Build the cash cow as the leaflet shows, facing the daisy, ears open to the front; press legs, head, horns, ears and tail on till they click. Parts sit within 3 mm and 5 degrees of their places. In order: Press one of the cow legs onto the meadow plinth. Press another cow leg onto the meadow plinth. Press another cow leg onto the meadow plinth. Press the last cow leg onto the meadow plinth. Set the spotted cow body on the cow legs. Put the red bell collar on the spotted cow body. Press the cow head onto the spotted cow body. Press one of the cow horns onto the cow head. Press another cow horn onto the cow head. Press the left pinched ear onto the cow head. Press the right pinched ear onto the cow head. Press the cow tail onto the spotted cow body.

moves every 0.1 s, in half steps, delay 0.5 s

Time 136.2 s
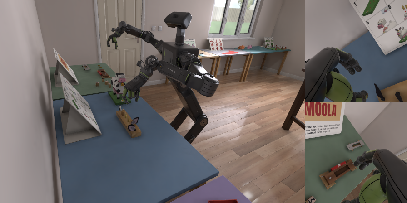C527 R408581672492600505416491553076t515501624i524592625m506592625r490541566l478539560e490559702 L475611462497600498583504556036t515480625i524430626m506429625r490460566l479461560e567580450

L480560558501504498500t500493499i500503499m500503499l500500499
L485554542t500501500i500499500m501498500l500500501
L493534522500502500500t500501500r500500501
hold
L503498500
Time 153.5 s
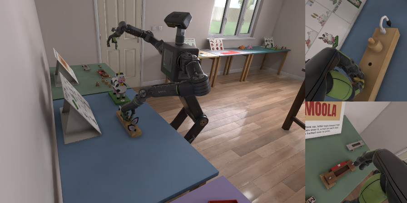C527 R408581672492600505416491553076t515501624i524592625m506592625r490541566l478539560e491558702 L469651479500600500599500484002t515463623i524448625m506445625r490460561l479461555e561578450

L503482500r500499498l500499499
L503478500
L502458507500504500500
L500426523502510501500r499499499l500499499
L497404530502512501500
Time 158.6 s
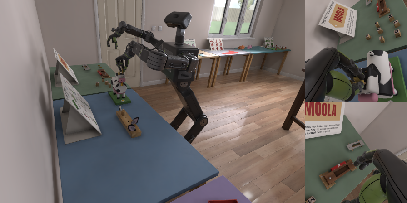C527 R408581673492600505416491553076t515501624i524592625m506592625r490541566l478539560e491558702 L449600559490599505577511437001t515463623i523449625m505445625r490457556l478458551e507557473

hold
L502498497t499487495m500510495
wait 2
L504506498502500501500
L501514498
L501512498
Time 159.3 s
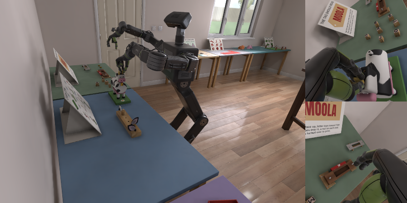C527 R408581673493600505416491553076t515501624i524592625m506592625r490541566l478539560e491558702 L449601559490599505577511437001t515463623i523449625m505445625r490457556l478458551e507557473

L501510498
hold
hold
Lt500490497i499503499m500507496
L502506497t500496499i500501500m500503499
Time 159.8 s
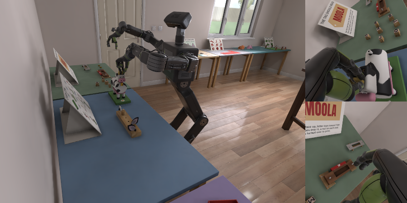C527 R408581673492600505416491553076t515501624i524592625m506592625r490541566l478539560e491558702 L449602559489599506577512437001t514463623i523449625m506445625r490457556l478458551e507559472

Lt500501500i500499500m500499500
L501506498t500503500i500497500m500497500
Lt500505500i500494500m500495500
Lt501512500i500483500m500487500r500501502l501502504
Lt501513500i500480500r500502506l500501503
Lt501513501i500489500m501493501r500501504l501502506
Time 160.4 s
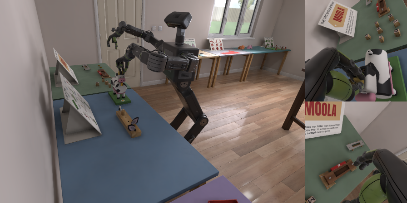C527 R408581673493600505416491553076t515501624i524592625m506592625r490541566l478539560e491558702 L449602559489599506577512437003t514464624i524449625m505445625r490457556l478458551e507559472

Lt501510500i500498500l500501503
Lt501506501r500500502l500500503
Ll500500502
Lt500494501r500500502
Lt500492500r500500502
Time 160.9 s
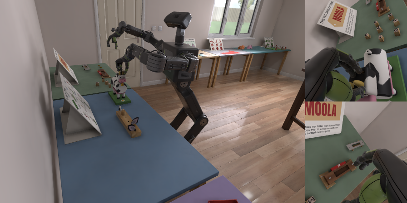C527 R408581673493600505416491553076t515501624i524592625m506592625r490541566l478539560e491558702 L449603559490599505577512437032t515477624i524429625m506431625r490459561l478460555e507559472

Lr500500502l501500501
L504488498r500500502l501500501e502490501
L502476497t499498500e503480502
L501468498r500501501
L501464498r500501501
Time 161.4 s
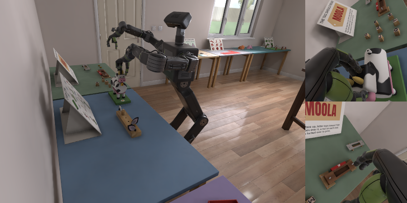C527 R408581673492600505416491553076t515501624i524592625m506592625r490541566l478539560e491558702 L449603559490599505577512437032t515478625i524431625m506431626r490459563l478461558e507559472

L510468475500504500500
L525472438500508500500
L533480412500508497500
L535490403498510496500
L535496403498510496500
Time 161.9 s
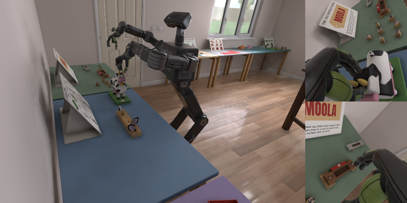C527 R408581673492600505416491553076t515501624i524592625m506592625r490541566l478539560e491558702 L449597559489599505577512437028t515475624i524431625m506431626r490460566l479461559e508555473

L531498405500510497500e571518461
L529500406500510497500
L531500405497510498500
L532500403497510498500
L532498403497510498500
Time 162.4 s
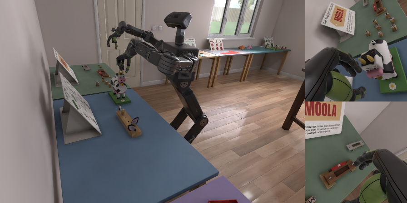C527 R408580672492600505416491553076t515501624i524592625m506592625r490541566l478539560e491558702 L457593534492600505571510431028t515475624i524431625m506431626r490460566l479461559e525559459

L532498403498510496500
L532500403498510496500
L532508403497510498500e549510492
L533522404497508498500e546506495
L532542419497508498500
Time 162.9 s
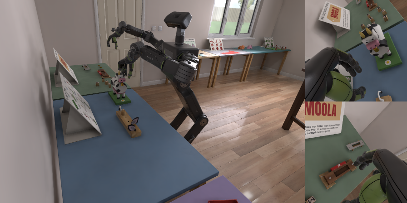C527 R408581673493600505416491553076t515501624i524592625m506592625r490541566l478539560e491558702 L464593510494600504565507425028t515475624i524431625m506431626r490460566l479461559e544565452

L529564434497510498500
L523580447497510498500
L516590457497510498500
L512592461497510498500
L508592466498510499500
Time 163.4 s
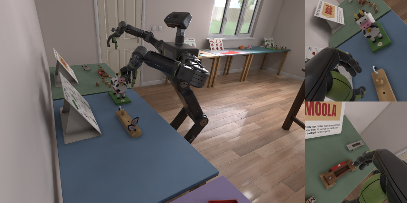C527 R408581672493600505416491553076t515501624i524592625m506592625r490541566l478539560e491559702 L473599485497600503559504419028t515475624i524431625m506431626r490460566l479461559e558569450

L509588472498508499500
L510582480498506499500
L509556489497504500500
L504522495
hold
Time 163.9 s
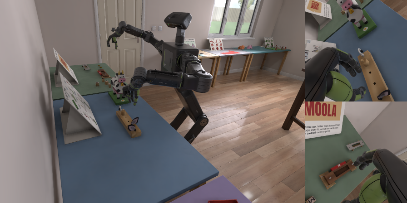C527 R408581672492600505416491553076t515501624i524592625m506592625r490541566l478539560e491559702 L477623472499600502551502414028t515475624i524431625m506431626r490460566l479461559e561575449

L502496501
hold
hold
hold
L502498501
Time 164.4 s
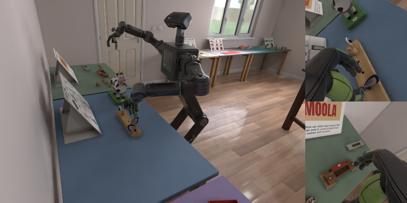C527 R408581672492600505416491553076t515501624i524592625m506592625r490541566l478539560e491559702 L478636469500600500548500412028t515475624i524431625m506431626r490460566l479461559e561578449

L500498503
Le496492499
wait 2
L504518498501498498500
L504536498
L504542498500498500500
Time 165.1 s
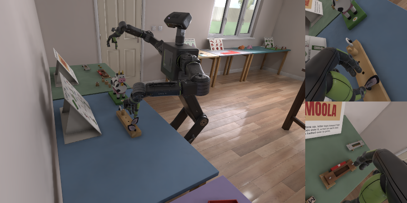C527 R408581672492600505416491553076t515501624i524592625m506592625r490541566l478539560e491559702 L478636470500600500548500412028t515475624i524431625m506431626r490460566l479461559e560577449

L503538500
L502530501
L503522502
hold
L503502500
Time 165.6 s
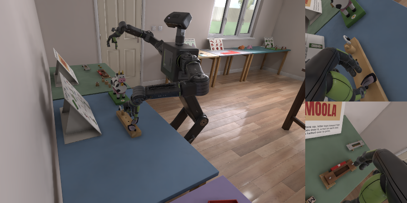C527 R408581672493600505416491553076t515501624i524592625m506592625r490541566l478539560e491559702 L478642469500600501549500413028t515475624i524431625m506431626r490460566l479461559e560578450

hold
hold
L502502501
L502504501
L502502501
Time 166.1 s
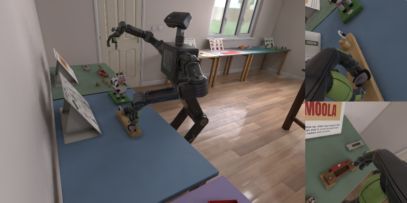C527 R408581672492600505416491553076t515501624i524592625m506592625r490541566l478539560e491559702 L478648469500600500549500413028t515475624i524431625m506431626r490460566l479461559e559580450

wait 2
Lt500495500i500504500m500506499
hold
Lt500495500i500504500m500506500
Lt500496500i500504500m500505500
Lt500496500i500504500m500505500
Lt500496500i500504500m500505500
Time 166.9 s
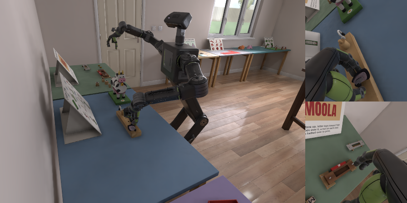C527 R408581672492600505416491553076t515501624i524592625m506592625r490541566l478539560e491559702 L478649469500600500549500413028t515474624i524432625m506432626r490460566l479461559e559580450

Lt500495500i500504500m500505500
Lt500495500i500504500m500505500
Lt500495500i500505500m500501500
Lt500500499i500505500
Lt500497499i500501500m500502499
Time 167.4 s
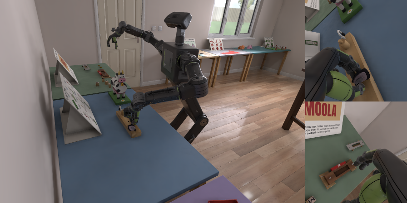C527 R408581672492600505416491553076t515501624i524592625m506592625r490541566l478539560e491559702 L478649469500600500549500413012t515467624i524438625m506441625r490460566l479461559e559580450

Lt501489496i499503498m499507497r500500499l500500499
Lt502480493i498506497m499510495r500500497l500500497
Lt503477491i498509496m499512494
Lr500500497
L503494500i498510496r500500497l501499498
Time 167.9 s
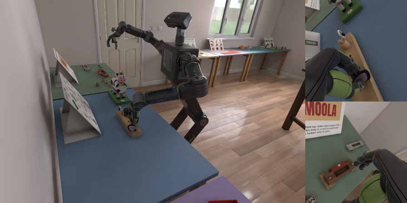C527 R408581672492600505416491553076t515501624i524592625m506592625r490541566l478539560e491559702 L478648469500600500549500413006t515465625i524444626m507443626r490460566l479461559e559580450

L502490501l501499498
L502484501r500500497l501499498
L502478501
L500458510t502479492r500499497l500500498
L495426526
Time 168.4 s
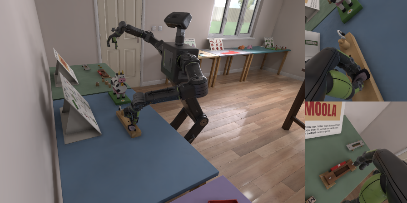C527 R408581672493600505416491553076t515501624i524592625m506592625r490541566l478539560e491559702 L478649469500600500549500413003t515462624i524443625m507444625r490460562l478460556e559580450

L491402538r500499498l500500498
L489396540
L489396537500500497500e484474498
L489398537r500499499l500499499e477474500
L489398540e473476502
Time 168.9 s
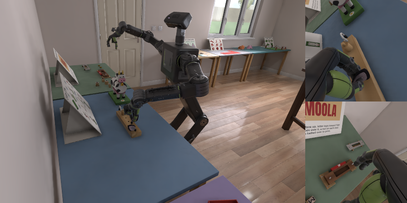C527 R408581672492600505416491553076t515501624i524592625m506592625r490541566l478539560e491559702 L478641471500600500549500413003t515462624i523443625m507445625r490460558l479459553e560578450

L491400538e473476502
L489400537m499511495r499498499e466472504
L488402539e462468506
L486412547e455470509
L482420562503500500500e453466512
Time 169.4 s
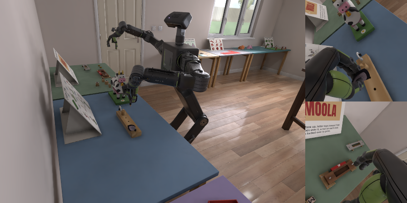C527 R408581672493600505416491553076t515501624i524592625m506592625r490541566l478539560e491558702 L474610483501600500549499413003t515462624i523443625m507445625r490458556l478459551e556571450

L477438578
L473464593
L473484603
L475494604e438474528
L475496604500500500500
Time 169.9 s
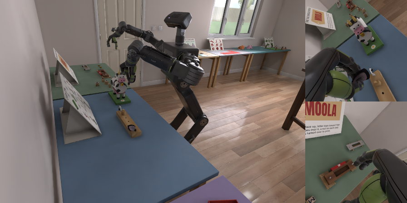C527 R408580672492600505416491553076t515501624i524592625m506592625r490541566l478539560e491558702 L471587494501600500549500413003t515462624i523443625m507445626r489457556l478458551e545562452

L475498602
L472500602
L472500602503500500500e431478550
L472500602e434476555
L470500601e435480561
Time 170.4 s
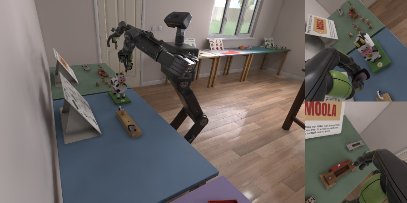C527 R408581673493600505416491553076t515501624i524592625m506592625r490541566l478539560e491559702 L463580521502600501549500413003t515462624i523443625m507445626r489457556l478458551e528555459

L473514593e441490560
L478534584e450498555
L485554562
L494570531
L501560508
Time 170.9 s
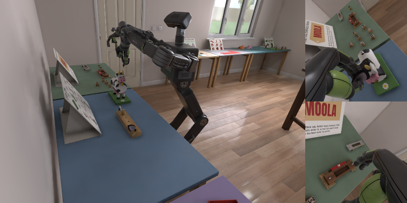C527 R408581673492600505416491553076t515501624i524592625m506592625r490541566l478539560e491558702 L454580550503600501549500413003t515462624i523443625m507445626r489457556l478458551e509549474

L503528500
hold
hold
hold
L503498502498504503500
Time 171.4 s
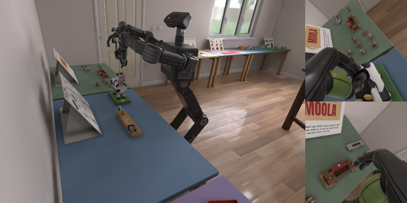C527 R408581673493600505416491553076t515501624i524592625m506592625r490541566l478539560e491558702 L449594567503600501549500413003t515462624i523443625m507445626r489457556l478458551e500553482

L503500502495508506500
L504502501
L504504501
L503506500499500502500
L501508498
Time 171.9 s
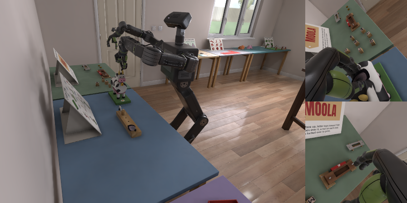C527 R408581673492600505416491553076t515501624i524592625m506592625r490541566l478539560e491559702 L449595567502600501549500413003t515462624i523443625m507445626r489457556l478458551e500554482

hold
hold
hold
hold
hold
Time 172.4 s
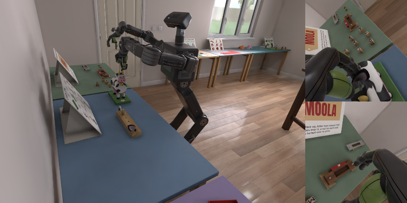C527 R408581673493600505416491553076t515501624i524592625m506592625r490541566l478539560e491558702 L449597568499600499546499411003t515462624i523443625m507445626r489457556l478458551e500554482

L504498498
hold
hold
L504494498
L504488498
L504490498501500498500
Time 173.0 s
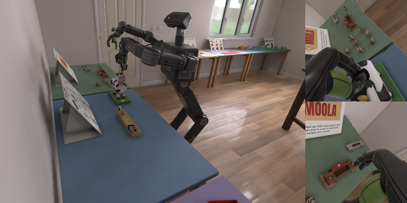C527 R408581673493600505416491553076t515501624i524592625m506592625r490541566l478539560e491558702 L449597568499600499546499411003t515462624i523443625m507445626r489457556l478458551e500554482

L505494496
L505498496
L502500497
L501504498
L503506500
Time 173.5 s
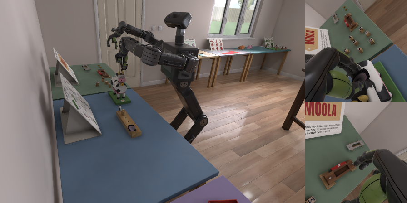C527 R408581673493600505416491553076t515501624i524592625m506592625r490541566l478539560e491558702 L449596568500600499546499411003t515462624i523443625m507445626r489457556l478458551e500554482

hold
hold
hold
L504494498
L503488500
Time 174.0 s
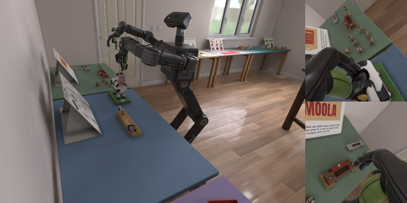C527 R408581673493600505416491553076t515501624i524592625m506592625r490541566l478539560e491558702 L449597568500600499546499411003t515462624i523443625m507445626r489457556l478458551e500554482

L504490498499498502500
L506496499
L506500499
L504502498
L504504498
L504506498
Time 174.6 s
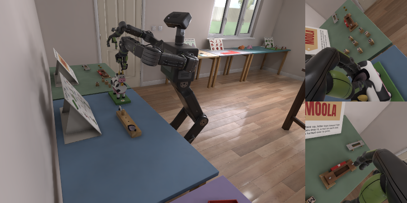C527 R408581673493600505416491553076t515501624i524592625m506592625r490541566l478539560e491558702 L450596568499600498547499412003t515462624i523443625m507445626r489457556l478458551e500554482

hold
hold
L503502500
L503506500499502502500
L503510500
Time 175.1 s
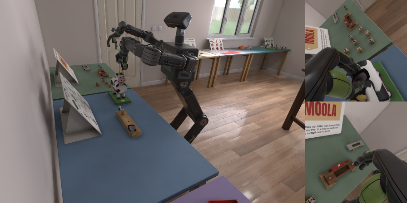C527 R408581673493600505416491553076t515501624i524592625m506592625r490541566l478539560e491558702 L450597568499600498547499412003t515462624i523443625m507445626r489457556l478458551e500554482

L502514497t501480492i499509497m498512494e498500503
L502516497
L502518494
Lm500510495
L499512494
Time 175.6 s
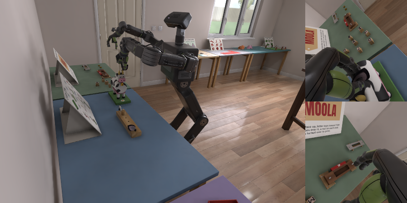C527 R408581673492600505416491553076t515501624i524592625m506592625r490541566l478539560e491558702 L450598568498600498546499411003t515462624i523443625m507445625r489457556l478458551e500554482

hold
hold
L505502496500500500500
L502504497
L502504497
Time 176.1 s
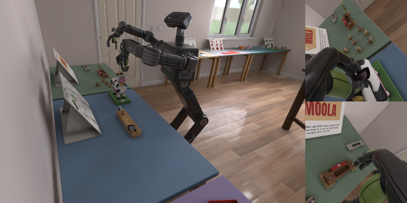C527 R408581673493600505416491553076t515501624i524592625m506592625r490541566l478539560e491558702 L450600568499600498546499411003t516462624i525443625m507445625r489457556l478458551e500555482

hold
hold
Lt499485494i498507497m499508496
L502502497t500495498i499502499m499503499
Lt500501500i500499500m500499500
Lt500503500i500497500m500497500
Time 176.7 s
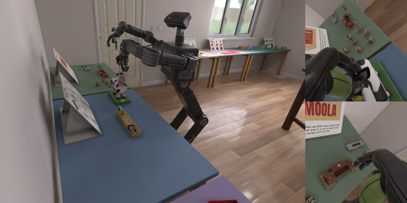C527 R408581673492600505416491553076t515501624i524592625m506592625r490541566l478539560e491558702 L451600568499600498546499411003t516462624i525443625m507445625r489457556l478458551e500555482

Lt500505500i500495500m501495500
Lt499511500i500489500m500487500r500502504l500502504
Lt499509500i499493500r500501503l500501503
L504496498m499494500r500502507l501502506
Lr500501504l501500503
Lr500500504l500500503
Lt500495500i500504500m500505500r500501504l501500503
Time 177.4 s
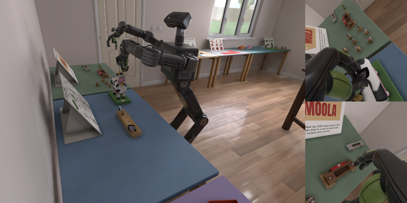C527 R408581672493600505416491553076t515501624i524592625m506592625r490541566l478539560e491558702 L450601568499600498546499411016t516468624i525437625m507439625r490457557l478459552e500555482

Lt500495500
Li500504500m500505500l501501502
Lt500497500i500505500m500505500
Lt500497500m500505500
Lt500497500i500505500m500505500
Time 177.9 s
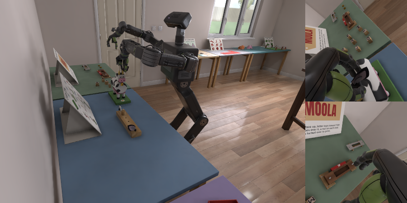C527 R408581673492600505416491553076t515501624i524592625m506592625r490541566l478539560e491558702 L450601568499600498546499411022t515472624i524435625m506435625r490460565l479460559e500555481

Lt500496500i500505500m500505500
Li500505500m500505500
Lt500496500i500505500m500505500
Lt500499500i500501500m500501500
Lt501491497i499504498m499503497r500500499l500500499
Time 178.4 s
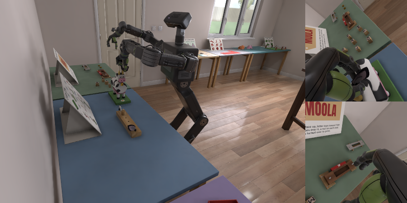C527 R408581673493600505416491553076t515501624i524592625m506592625r490541566l478539560e491558702 L450601568499600498546499411011t515467624i524441625m506442625r490460566l479461560e500555481

Lt502483494i498507497m499507496r500500497l500500497
Lt502479492i497510496m499510495l501500497
Lr500500497
Li498511496m499510495r500500497l501499497
hold
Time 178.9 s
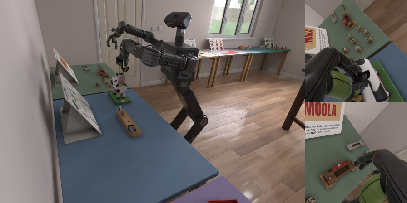C527 R408581673493600505416491553076t515501624i524592625m506592625r490541566l478539560e491558702 L450601568499600498546499411005t515465625i524445626m506445626r490460566l479461560e500555481

Lt501487496i499508497m500507497r500500497l500500498
Lr500499497l500500498
Ll500500498
L500496497501504493500r500499497l500499498
L496492495503510480500
